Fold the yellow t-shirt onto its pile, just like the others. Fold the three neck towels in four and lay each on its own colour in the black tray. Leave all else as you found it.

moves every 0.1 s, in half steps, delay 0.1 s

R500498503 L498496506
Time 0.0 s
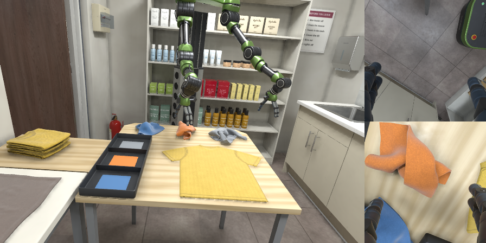C520 R508604553500600500555500416126t500425646i512574647m488574647e507523620 L664605624500600500446500584126t500575645i512426647m488426647e632507673

R489488494494502498500
R475474480484502498500
R462464468475504496500
R453458459471506495500
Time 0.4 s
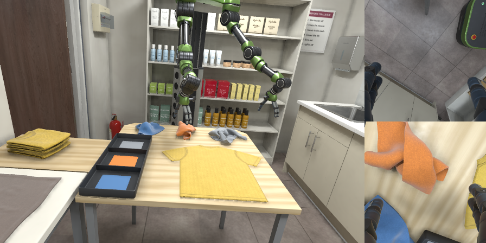C520 R506602551501600496554496416126t500425646i512574647m488574647e507524621 L664605624500600500446500584126t500575645i512426647m488426647e632507673

R451456455469506494500
R451456455468506493500
R440450456470506492500
R424442461475508493500
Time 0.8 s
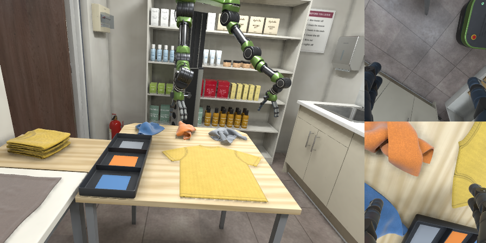C520 R499596543504598480551481416126t500425646i512574647m488574647e503526625 L664605624500600500446500584126t500575645i512426647m488426647e632507673

R406434468478508493500
R398430475480508493500
R395428479480508493500
R394426477480508493500
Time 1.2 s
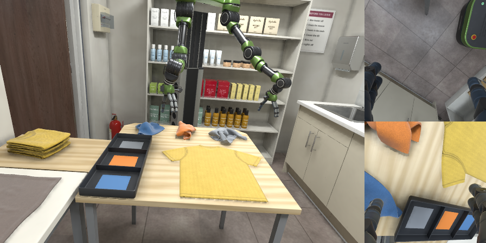C520 R485586537507595468546469417126t500425646i512574647m488574647e497527627 L664605624500600500446500584126t500575645i512426647m488426647e632507673

R394426474480510493500
R395426469480510493500
R392428470485510493500
R387428476489510491500
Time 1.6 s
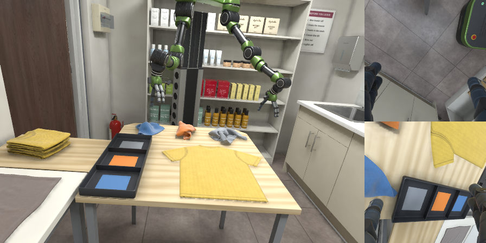C520 R469575532509590458540458419126t500425646i512574647m488574647e491526626 L664604624500600500446500584126t500575645i512426647m488426647e632507673

R381430481493510492500
R379436487496510492500
R380438488496510492500
R382438490496510492500
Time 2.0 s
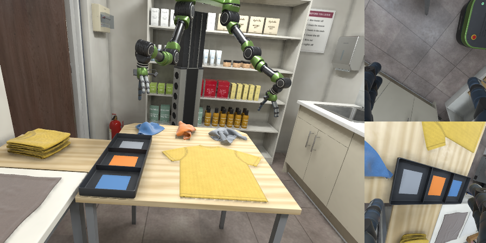C520 R451565529511588454534454418126t500425646i512574647m488574647e482521621 L664604624500600500446500584126t500575645i512426647m488426647e632507673

R385436489496510492500
R386434491496510492500
R386432491496510492500
R386432488496510492500
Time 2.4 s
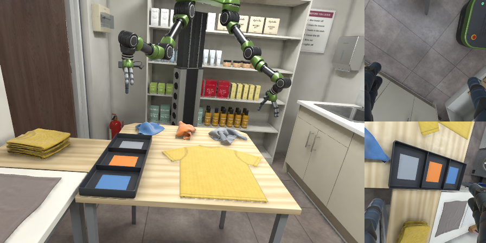C520 R433556526513587452528451418126t500425646i512574647m488574647e471513615 L664604624500600500446500584126t500575645i512426647m488426647e632507673

R407442489
R439462494
hold
hold
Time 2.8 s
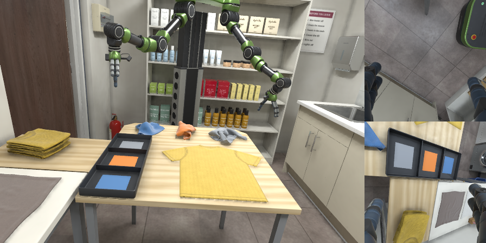C520 R419548524514586451523449417126t500425646i512574647m488574647e461503610 L664604624500600500446500584126t500575645i512426647m488426647e632507673

hold
hold
hold
hold
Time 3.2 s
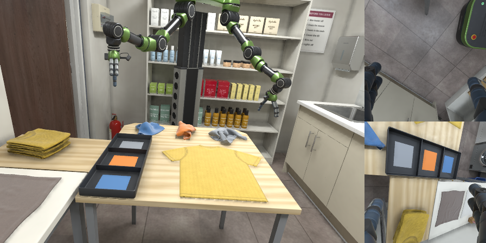C520 R418547524514586451523449417126t500425646i512574647m488574647e460502610 L664604624500600500446500584126t500575645i512426647m488426647e633507673

R499496504
R501494506
hold
R502496507
hold
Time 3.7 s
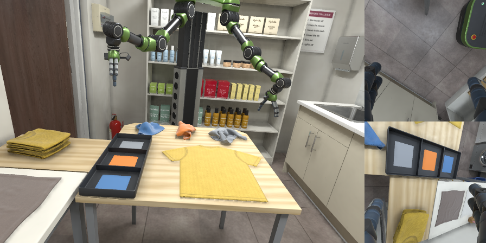C520 R418547524514586451523449417126t500425646i512574647m488574647e460502610 L664604624500600500446500584126t500575645i512426647m488426647e632507673

hold
hold
R525514530502496504500
R550532553504490508500
R570550579507484510500 L499498504
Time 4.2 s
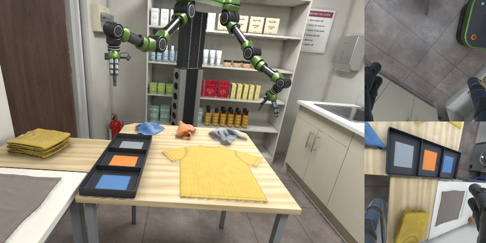C520 R419547525513586451523449417126t500425646i512574647m488574647e461503611 L664604624500600500446500584126t500575645i512426647m488426647e633507673

R576556589507482513500
R576560591509480515500
R576562589509480515500
R576564589510482513500
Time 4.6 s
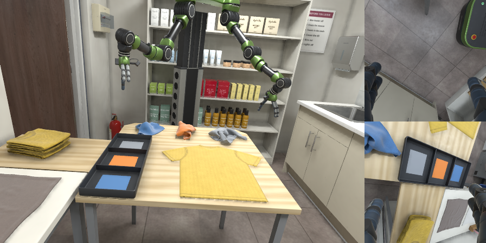C520 R429556537512589455534454418126t500425646i512574647m488574647e471518621 L664605624500600500446500584126t500575645i512426647m488426647e633506673

R576566591510482513500
R576566594510482513500
R576562594509480515500
R576560594507480513500
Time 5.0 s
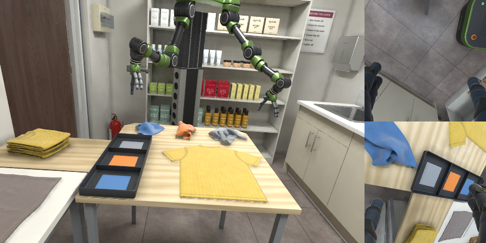C520 R441566551509592461545461420126t500425646i512574647m488574647e481529634 L664605624500600500446500584126t500575645i512426647m488426647e633506673

R576558594507480513500
R580552597507476513500
R586546599507472513500
R589542604507466513500
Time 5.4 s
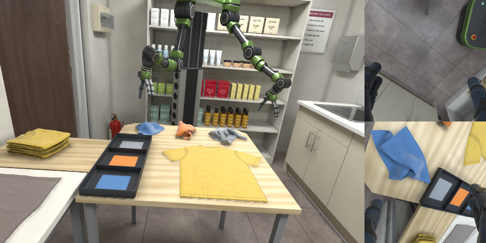C520 R453576565506594466557468424126t500425646i512574647m488574647e491536650 L664605624500600500446500584126t500575645i512426647m488426647e633506673

R591540608507464513500
R593542609507464513500
R592544606507464513500
R592544604507464513500
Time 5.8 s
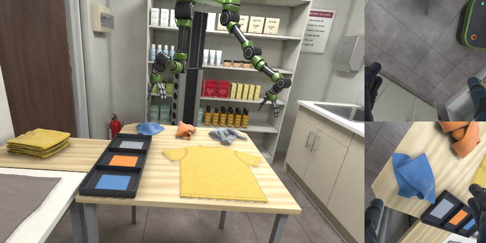C520 R467583581505595470572476435126t500425646i512574647m488574647e499540669 L664605624500600500446500584126t500575645i512426647m488426647e633506673

R590542602507464513500
R589538601507464513500
R589536601507464513500
R590538600506464512500
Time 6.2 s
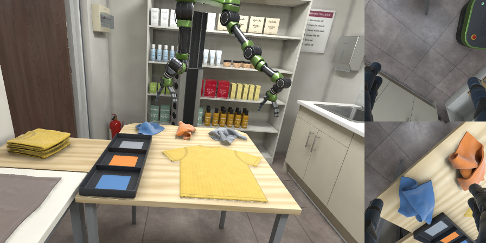C520 R481589597503597475585485449126t500425646i512574647m488574647e502539688 L664605624500600500446500584126t500575645i512426647m488426647e633506673

R590540600506464512500
R585534596505464509500
R579526594507464508500
R573522592506466505500
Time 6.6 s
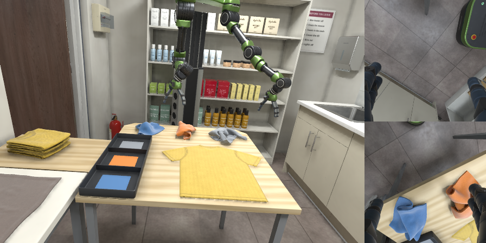C520 R495595612500598479594493466126t500425646i512574647m488574647e495535703 L664605624500600500446500584126t500575645i512426647m488426647e633506673

R569520591506466505500
R569520594506466505500
R571518595506464505500
R572518591508464503500
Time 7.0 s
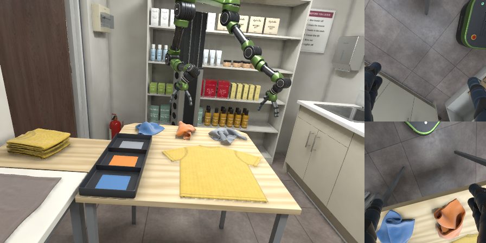C520 R507599626499598482599497484126t500425646i512574647m488574647e480531707 L664604624500600500446500584126t500575645i512426647m488426647e633506673

R568516582508466503500
R548512559508476503500
R528508536
hold
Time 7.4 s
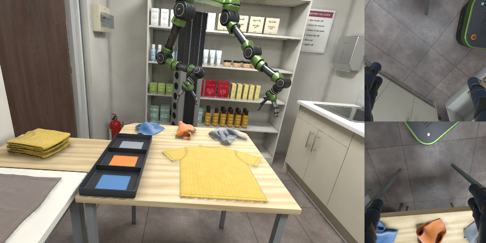C520 R517601639500599485600501502126t500425646i512574647m488574647e467530698 L664604624500600500446500584126t500575645i512426647m488426647e633506673

hold
hold
hold
hold
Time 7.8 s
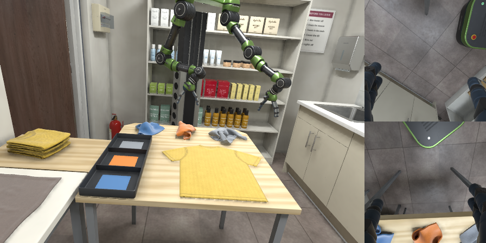C520 R519602641500599486600501504126t500425646i512574647m488574647e466530696 L664604624500600500446500584126t500575645i512426647m488426647e633506673

hold
R500500500
hold
R500500500
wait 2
B501501499
B503504496
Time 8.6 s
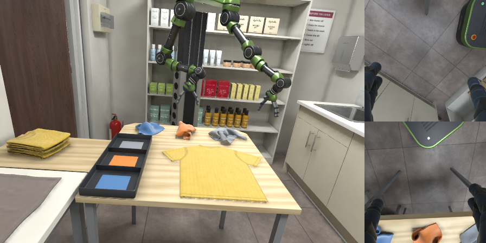C520 R519602641500599486600501504126t500425646i512574647m488574647e466530696 L664604624500600500446500584126t500575645i512426647m488426647e633506673

B506509493
B510514489
B513519484
B516524480
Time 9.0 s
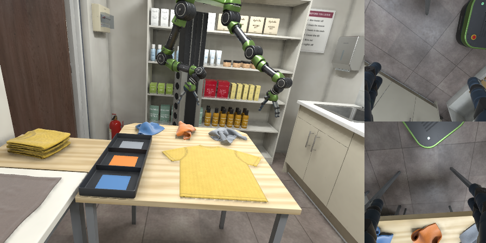C520 R521602641500599486600501502126t500425646i512574647m488574647e470530698 L665604622500600500447500585126t500575645i512426647m488426647e636506671

B520528476
B523532473
B526536469
B528540466
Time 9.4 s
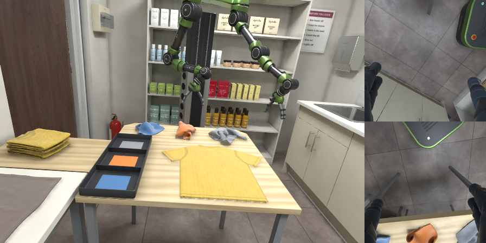C520 R530602642499599486600501495126t500425646i512574647m488574647e483530701 L673604613500600500453500588126t500575645i512426647m488426647e646506663

B532543463
B534547461
B536550458
B538552455
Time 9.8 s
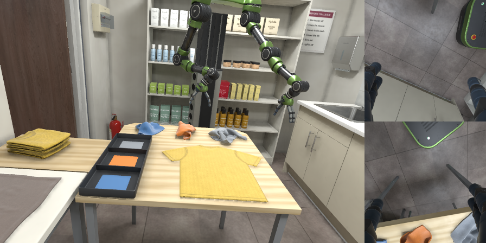C520 R544602641497599486599501484126t500425646i512574647m488574647e503530706 L683604597500600500463500593126t500575645i512426647m488426647e662506650

B540554453
B542556451
B543558450
B544560449
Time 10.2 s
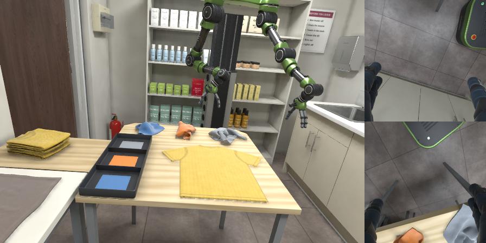C520 R561602639495599487596501471126t500425646i512574647m488574647e530530708 L693604576500600500476500597126t500575645i512426647m488426647e679506631

B545561448
B546561448
B546561448
B545560448
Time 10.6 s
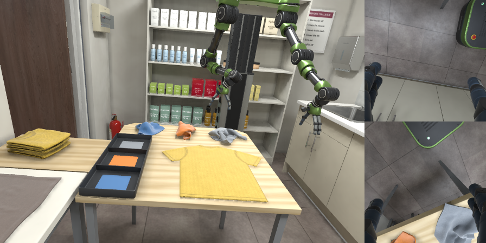C520 R580602633493599488590501457126t500425646i512574647m488574647e560530706 L701604551500600500491500600126t500575645i512426647m488426647e696506607

B545560448
B544559448
B543558450
B542556452
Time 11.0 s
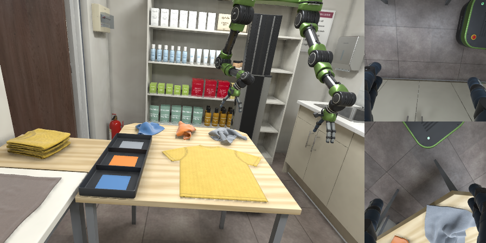C520 R598602624491599489582501443126t500425646i512574647m488574647e589530700 L705604524500600500506500600126t500575645i512426647m488426647e708506581

B540555453
B538552455
B536549458
B534546460
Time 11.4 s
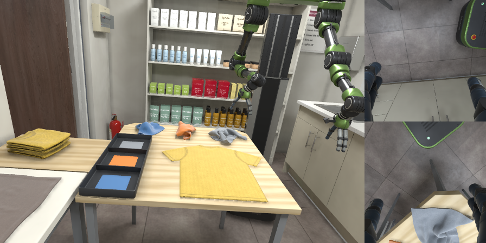C520 R613602614490599491574501432126t500425646i512574647m488574647e614530690 L705605500500600500520500598126t500575645i512426647m488426647e716506556

B532543463
B529540466
B526536470
B522532473
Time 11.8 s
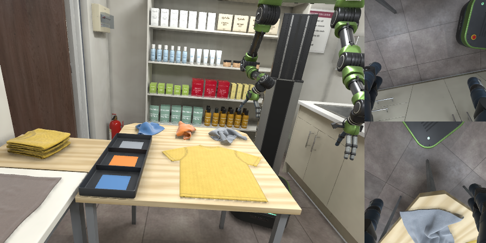C520 R623602604489599492566501425126t500425646i512574647m488574647e633530680 L702605481500600500531500595126t500575645i512426647m488426647e720506536

B519528476
B516523480
B513519484
B510514489
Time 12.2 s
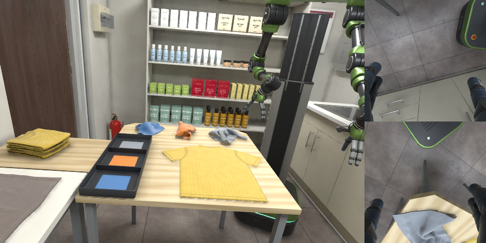C520 R630602597488599493560501420126t500425646i512574647m488574647e645530673 L699605469500600500538500593126t500575645i512426647m488426647e721506522

R498500503 B506509492
B503504496
hold
hold
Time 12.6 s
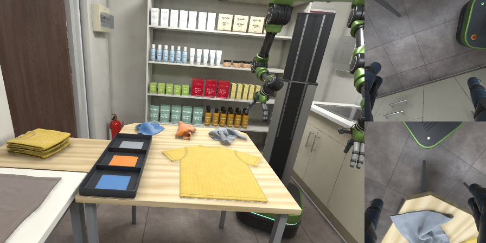C520 R632602595488599493558501419126t500425646i512574647m488574647e649530670 L698605464500600500540500592126t500575645i512426647m488426647e721506518

hold
hold
hold
hold
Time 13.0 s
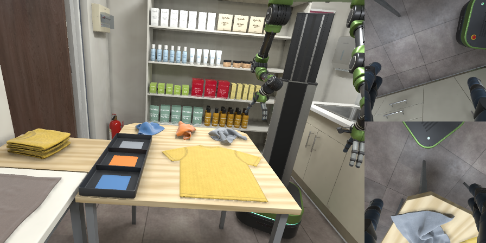C520 R631602595488599493558501419126t500425646i512574647m488574647e649530670 L698604465500600500540500592126t500575645i512426647m488426647e721506517

B502502497
B505507490
B509513480
B514519471
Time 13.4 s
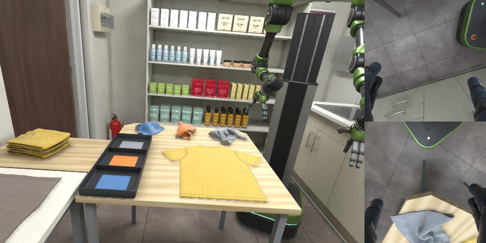C520 R632602595488599493557501418126t500425646i512574647m488574647e650530669 L696604464500600500541500591126t500575645i512426647m488426647e720506516

B518525463
B523531455
B527535447
B530539440
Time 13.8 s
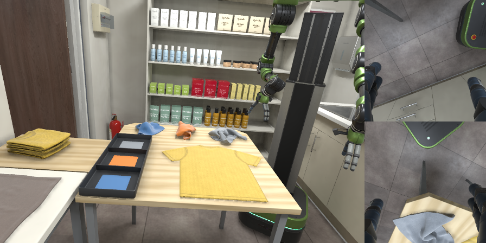C520 R635602592488599494548501412126t500425646i512574647m488574647e661530664 L686604455500600500550500586126t500575645i512426647m488426647e715506504

B533543435
B536546429
B539549424
B541551421
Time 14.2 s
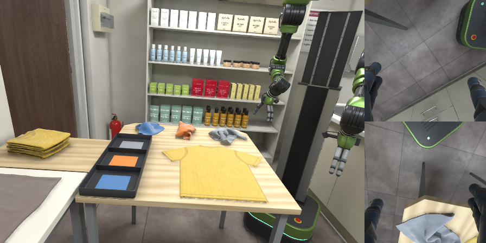C520 R641602586487599496531501405126t500425646i512574647m488574647e680530652 L665604442500600500566500575126t500575645i512426647m488426647e702506485

B543553418
B544554416
B544554416
B544554416
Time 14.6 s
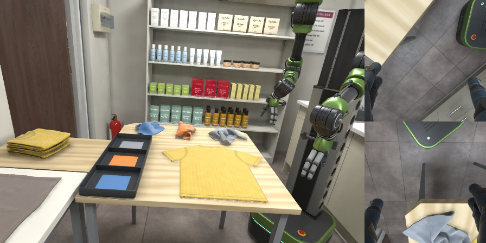C520 R645602577486599500507501400126t500425646i512574647m488574647e699530632 L634604432500600500582500557126t500575645i512426647m488426647e681506464

B543553417
B542552419
B540550423
B537547427
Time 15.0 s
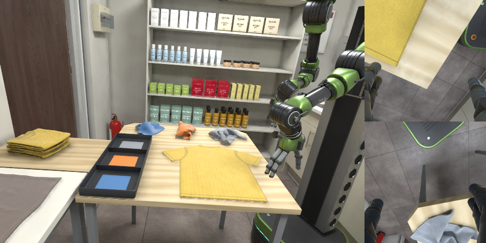C520 R648602567487599503483501401126t500425646i512574647m488574647e713530607 L602604428500600500593500536126t500575645i512426647m488426647e655506449

B534544432
B531541438
B528537445
B524531452
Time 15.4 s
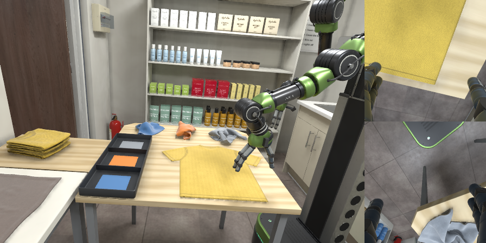C520 R648602558488599506463501407126t500425646i512574647m488574647e720530585 L575605432500600500599500516126t500575645i512426647m488426647e632506442

B520526460
B516521468
B511516477
B507510486
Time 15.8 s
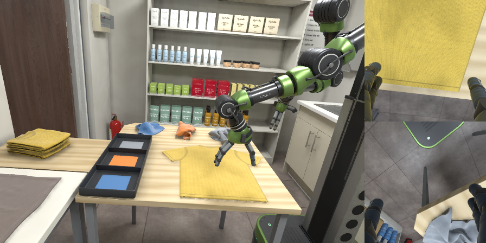C520 R647602553488599508452501412126t500425646i512574647m488574647e722530571 L559605437500600500600500504126t500575645i512426647m488426647e617506439

B504504494
B508500499
B518499501
B531500501
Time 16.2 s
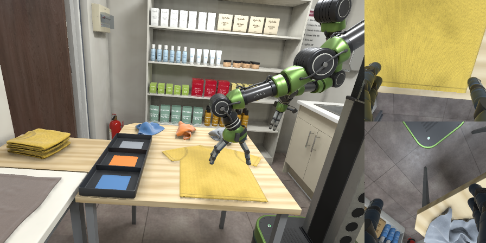C520 R647602552488599508450501413126t500425646i512574647m488574647e721530568 L555604438500600500600500501126t500575645i512426647m488426647e613506439

B542500501
B548500501
B548500501
B545501501
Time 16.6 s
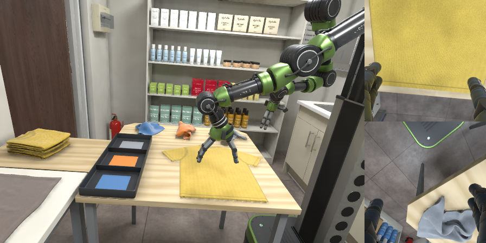C520 R630602553488599508450501413126t500425646i512574647m488574647e705530567 L540604438500600500600500501126t500575645i512426647m488426647e596505439

B538500501
B527500501
B513500500
hold
